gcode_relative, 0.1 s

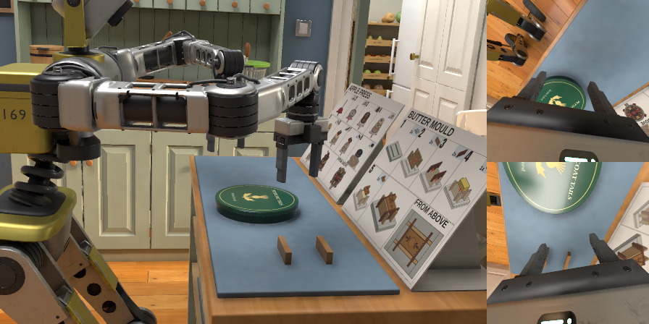R 504 -62 140, 0 0 -100, 86 50 0, 80. L 364 183 139, 0 0 -100, 86 50 0, 80. Base. Camera 274 -1185 471, 10 96 -26, 100 -9 5

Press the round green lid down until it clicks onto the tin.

M2
